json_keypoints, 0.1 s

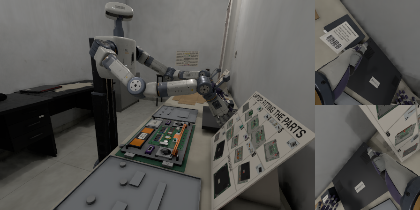R 782 -124 114, 24 87 -43, 57 -48 -66, 28, tips 55 104 75, 27 140 101, 5 153 102, -18 145 97, -40 123 85. L 769 143 116, 34 -84 -43, -52 -55 66, 29, tips 56 -104 74, 27 -143 97, 5 -153 102, -17 -144 98, -40 -123 85. Base. Camera 702 -991 380, -32 90 -30, 94 34 3
{"right": {"points": [753.0, -228.8, 165.3, 768.2, -112.8, 129.7, 795.7, -136.0, 98.0], "thumb": [55.1, 103.8, 74.5], "index": [26.6, 140.3, 101.0], "middle": [4.6, 153.2, 101.9], "ring": [-17.8, 144.9, 97.4], "little": [-40.0, 122.6, 85.4]}, "left": {"points": [728.0, 242.9, 167.5, 756.3, 129.0, 132.2, 781.8, 156.0, 99.8], "thumb": [56.1, -104.0, 74.1], "index": [26.8, -143.4, 97.1], "middle": [4.6, -153.1, 102.4], "ring": [-17.1, -144.2, 98.3], "little": [-39.6, -122.7, 85.4]}, "base": [0.0, 0.0, 0.000]}

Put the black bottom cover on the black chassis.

{"right": {"points": [753.0, -228.8, 159.3, 768.1, -112.7, 123.8, 795.7, -136.0, 91.9], "thumb": [54.6, 103.9, 74.6], "index": [26.6, 143.3, 97.0], "middle": [4.7, 152.8, 101.9], "ring": [-17.9, 144.3, 97.8], "little": [-40.0, 122.8, 85.3]}, "left": {"points": [728.5, 243.7, 160.5, 756.7, 129.8, 125.2, 782.3, 157.0, 92.7], "thumb": [56.7, -104.0, 73.8], "index": [26.9, -143.4, 97.2], "middle": [4.8, -152.9, 102.3], "ring": [-18.1, -145.2, 96.3], "little": [-40.0, -121.9, 86.0]}, "base": [0.0, -0.2, 0.000]}
